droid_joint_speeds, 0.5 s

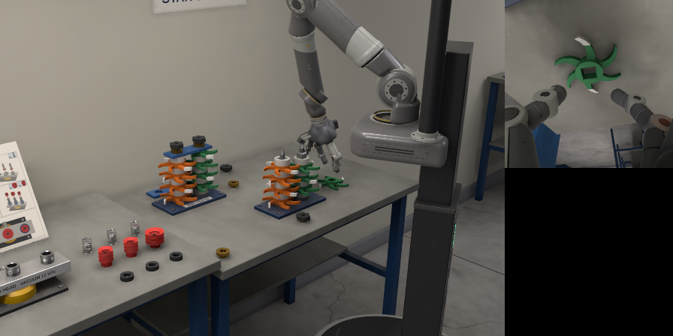R joints -9 44 -37 137 31 16 -14, 311 -222 91, -20 -24 -95, 71 -71 3, 61, tips 0 -43 176, 30 125 157, 0 41 178, -30 125 157. Torso joints 865. Base. Camera -224 1956 903, 34 -87 -35, -93 -36 1

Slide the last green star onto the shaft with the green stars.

[0.16, 0.08, 0.14, -0.04, 0.07, -0.12, -0.02, 0.60, 0.000, 0.000, 0.000, 0.000, 0.000, 0.000, 0.000, 0.000, 0.000, 0.000, 0.000, 0.000, 0.000, 0.000, 0.000, 0.000]
